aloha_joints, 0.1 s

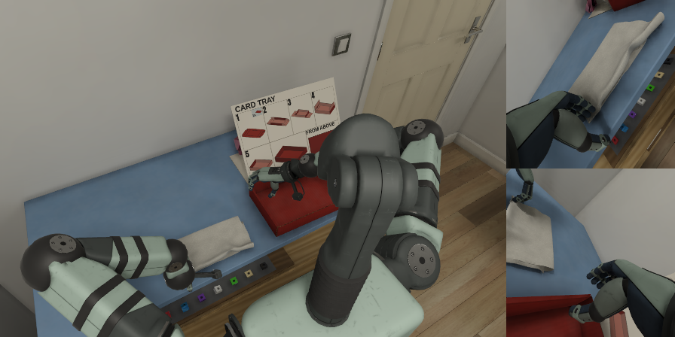R joints 122 48 33 111 2 2 -77, 531 -152 94, 18 20 -96, 68 68 27, 52, tips 13 7 104, 18 72 105, 3 72 105, -11 72 103. L joints 118 34 43 137 49 36 -7, 393 158 24, -9 2 -100, -99 13 9, 44, tips 12 -11 105, 18 -67 106, 3 -68 105, -10 -68 102. Torso joints 765. Base. Camera -85 207 911, 62 -33 -71, -47 -88 0
[2.056, 0.591, 0.747, 2.392, 0.861, 0.634, -0.118, 0.54, 0.012, -0.011, 0.105, 0.018, -0.067, 0.106, 0.003, -0.068, 0.105, -0.010, -0.068, 0.102, 2.135, 0.845, 0.581, 1.944, 0.037, 0.037, -1.339, 0.65, 0.013, 0.007, 0.104, 0.018, 0.072, 0.105, 0.003, 0.072, 0.105, -0.011, 0.072, 0.103, 0.765, 0.000, 0.000, 0.000]

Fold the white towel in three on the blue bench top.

[2.104, 0.601, 0.751, 2.435, 0.877, 0.661, -0.088, 0.55, 0.012, -0.011, 0.105, 0.018, -0.068, 0.106, 0.003, -0.068, 0.105, -0.010, -0.068, 0.102, 2.098, 0.872, 0.565, 1.813, -0.047, -0.159, -1.452, 0.65, 0.013, 0.007, 0.104, 0.018, 0.072, 0.105, 0.003, 0.072, 0.105, -0.011, 0.073, 0.103, 0.765, 0.000, 0.000, 0.000]
